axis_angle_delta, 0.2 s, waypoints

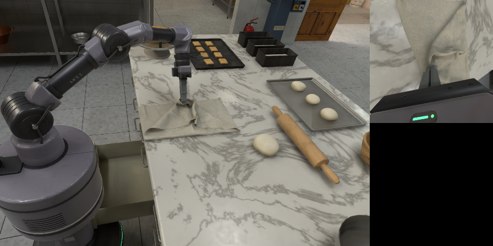R 206 -546 920, -44 0 -90, -90 0 44, 2. Camera -628 -283 1533, 72 -24 -65, -25 -97 9

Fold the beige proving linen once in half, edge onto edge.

position: -4.0 0.0 6.2; rotation: 0.56 0.74 -0.37 0.2; gripper: 0.0
